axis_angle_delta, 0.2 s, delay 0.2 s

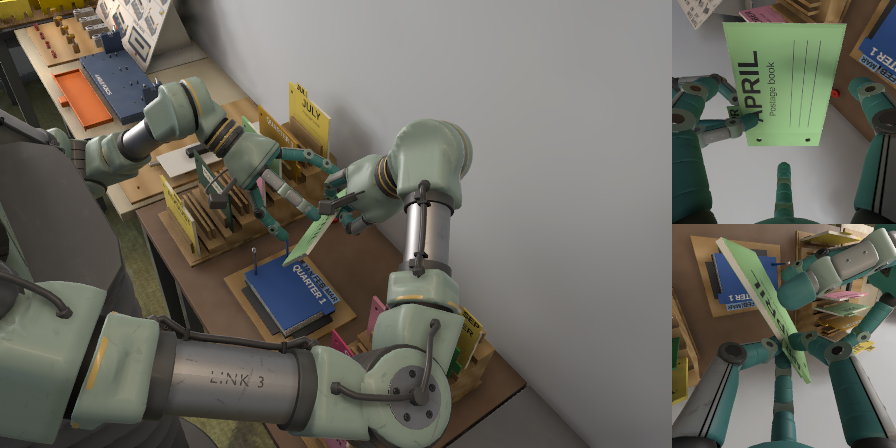R 517 -84 272, -7 57 -82, 53 72 45, 0, tips 0 -6 145, 10 7 147, -5 2 146. L 489 -34 251, 46 -71 -53, -50 28 -82, 138, tips 0 77 147, 67 -39 146, -66 -38 146. Base. Camera 136 -542 870, 43 53 -73, 81 -58 5

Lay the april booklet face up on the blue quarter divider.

right position: 0.0 0.0 0.0; rotation: 0.42 0.89 -0.19 0.1; gripper: 3.0; thumb: 0.0 2.3 -1.6; index: -3.2 -1.9 -2.8; middle: 2.9 -1.5 -2.7
left position: 1.3 -2.0 -1.5; rotation: -0.17 -0.03 -0.98 2.2; gripper: 13.8; thumb: 0.0 0.0 0.0; index: 0.0 0.1 0.0; middle: 0.0 0.0 0.0
base: 0.0 0.0 0.0
